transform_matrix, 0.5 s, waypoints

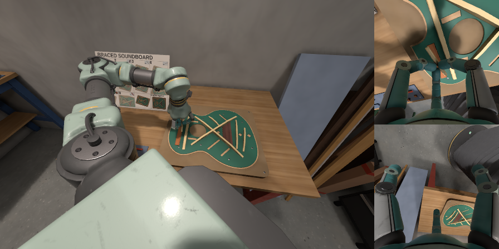R 332 -299 220, 0 0 -100, -35 94 0, 142, tips 0 -82 147, 71 41 147, -71 41 147. L 327 346 81, 10 7 -99, 72 -69 2, 4, tips 0 13 134, 7 -6 132, -7 -5 132. Base. Head 45 50. Camera 79 55 530, 45 46 -77, 71 -71 0
right matrix: -0.938 -0.347 0.000 0.332 -0.347 0.938 0.003 -0.299 -0.001 0.003 -1.000 0.220; gripper: 0.142; thumb: 0.000 -0.082 0.147; index: 0.071 0.041 0.147; middle: -0.071 0.041 0.147
left matrix: 0.686 0.721 0.096 0.327 0.719 -0.692 0.066 0.346 0.114 0.023 -0.993 0.081; gripper: 0.004; thumb: 0.000 0.013 0.134; index: 0.007 -0.006 0.132; middle: -0.007 -0.005 0.132
base: 0.000 0.000 0.000
head: 0.785 0.870

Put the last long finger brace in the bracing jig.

right matrix: -0.942 -0.335 -0.001 0.332 -0.335 0.942 0.003 -0.299 0.000 0.003 -1.000 0.220
left matrix: 0.987 -0.036 0.156 0.378 -0.029 -0.999 -0.042 0.200 0.157 0.037 -0.987 0.072; gripper: 0.000; thumb: 0.000 0.008 0.131; index: 0.004 -0.003 0.130; middle: -0.005 -0.002 0.130
base: 0.000 0.000 -0.001
